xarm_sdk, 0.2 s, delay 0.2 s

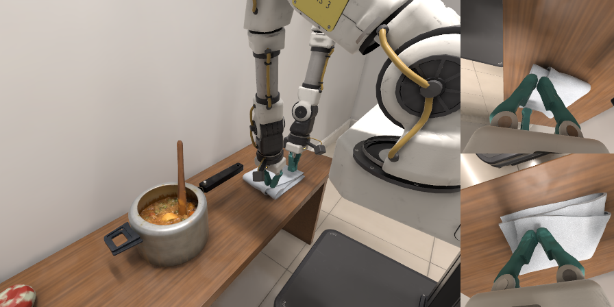R 349 -98 57, 0 16 -99, 0 99 16, 0. L 341 47 81, -1 -18 -98, 100 0 -1, 1. Camera 54 533 488, 59 -64 -49, -74 -67 -1
right.set_servo_cartesian([349.4, -98.2, 56.8, 171.1, -0.1, -179.9])
right.set_gripper_position(0)
left.set_servo_cartesian([341.0, 47.5, 80.7, -179.6, 10.6, 90.2])
left.set_gripper_position(11)

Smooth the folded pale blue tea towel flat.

right.set_servo_cartesian([349.5, -98.2, 56.7, 171.1, -0.1, -179.9])
left.set_servo_cartesian([343.0, 6.0, 61.9, -179.8, 11.8, 90.2])
left.set_gripper_position(64)
